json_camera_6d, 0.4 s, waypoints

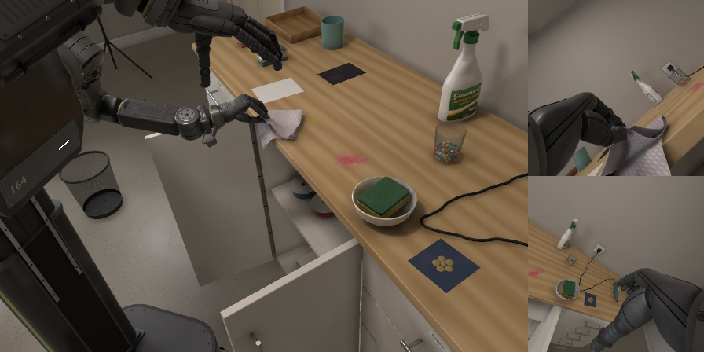R -33 -144 582, 30 72 63, 95 -28 -12, 81, tips 13 -10 103, 18 89 104, 3 90 105, -11 90 102, -24 88 86. L 2 -161 1171, 85 25 46, -47 76 45, 0, tips 13 -31 106, 19 -42 105, 3 -40 106, -11 -38 102, -23 -40 92. Camera 1562, -13 -76 -64
{"right": {"position": [-0.033, -0.144, 0.582], "rotation": [-0.087, -0.634, 0.768, 0.951, -0.282, -0.125], "gripper": 0.081, "thumb": [0.013, -0.010, 0.103], "index": [0.018, 0.089, 0.104], "middle": [0.003, 0.090, 0.105], "ring": [-0.011, 0.090, 0.102], "little": [-0.024, 0.088, 0.086]}, "left": {"position": [0.002, -0.161, 1.171], "rotation": [0.236, 0.601, -0.763, -0.465, 0.760, 0.455], "gripper": 0.000, "thumb": [0.013, -0.031, 0.106], "index": [0.019, -0.042, 0.105], "middle": [0.003, -0.040, 0.106], "ring": [-0.011, -0.038, 0.102], "little": [-0.023, -0.040, 0.092]}}

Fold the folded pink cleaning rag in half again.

{"right": {"position": [-0.033, -0.144, 0.582], "rotation": [-0.088, -0.632, 0.770, 0.951, -0.283, -0.123], "gripper": 0.081, "thumb": [0.013, -0.010, 0.103], "index": [0.018, 0.089, 0.104], "middle": [0.003, 0.090, 0.105], "ring": [-0.011, 0.090, 0.102], "little": [-0.024, 0.088, 0.086]}, "left": {"position": [0.033, -0.197, 1.149], "rotation": [0.269, 0.592, -0.759, -0.534, 0.748, 0.394], "gripper": 0.000, "thumb": [0.014, -0.045, 0.101], "index": [0.017, -0.034, 0.103], "middle": [0.004, -0.036, 0.104], "ring": [-0.011, -0.039, 0.102], "little": [-0.023, -0.040, 0.092]}}
